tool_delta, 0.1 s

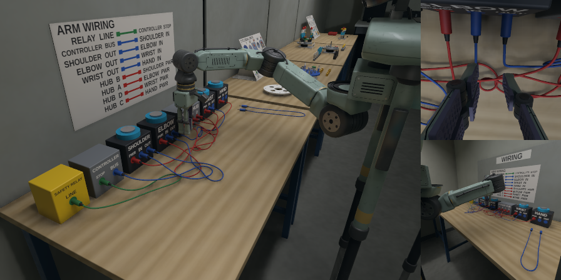R -87 453 982, -1 100 0, 42 0 91, 30. Base. Camera 547, 0 46 89, 100 0 0

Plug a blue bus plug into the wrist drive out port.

R492564500500499499500 B500500500
